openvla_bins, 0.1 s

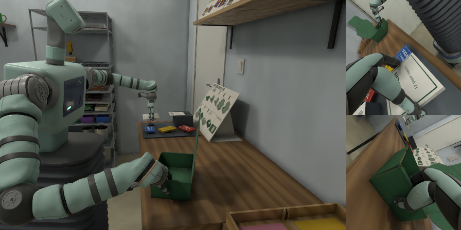R -16 243 770, 32 84 45, 11 -50 86, 8, tips 12 29 104, 17 49 105, 4 50 105. L -140 13 1478, -1 97 24, -17 -24 95, 81, tips 13 17 100, 18 -94 102, 4 -92 104. Camera 1276, 2 -96 -27

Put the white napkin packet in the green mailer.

128 128 128 128 128 128 0 128 128 128 128 128 128 128 128 128 130 126 120 128 129 128 255 128 128 128 128 128 128 128 128 128
